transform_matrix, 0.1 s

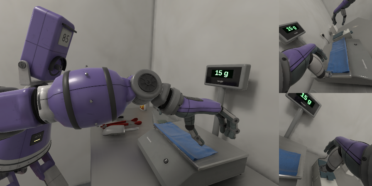R 765 40 1131, 44 21 -87, 79 38 49, 50, tips 15 14 124, 21 79 125, 4 79 125, -12 79 122. L 579 324 1080, 28 -12 -95, -89 33 -30, 46, tips 15 -16 125, 21 -77 126, 4 -77 125, -13 -78 122. Camera 713 -319 1290, -40 90 -17, 91 41 4
right matrix: -0.433 0.788 0.439 0.765 0.902 0.377 0.213 0.040 0.003 0.488 -0.873 1.131; gripper: 0.050; thumb: 0.015 0.014 0.124; index: 0.021 0.079 0.125; middle: 0.004 0.079 0.125; ring: -0.012 0.079 0.122
left matrix: -0.353 -0.894 0.277 0.579 -0.936 0.332 -0.119 0.324 0.015 -0.301 -0.953 1.080; gripper: 0.046; thumb: 0.015 -0.016 0.125; index: 0.021 -0.077 0.126; middle: 0.004 -0.077 0.125; ring: -0.013 -0.078 0.122

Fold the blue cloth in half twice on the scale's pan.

right matrix: -0.425 0.794 0.435 0.765 0.905 0.371 0.206 0.022 0.002 0.481 -0.877 1.134; ring: -0.012 0.080 0.122
left matrix: -0.496 -0.813 0.306 0.578 -0.868 0.462 -0.180 0.322 0.005 -0.355 -0.935 1.070
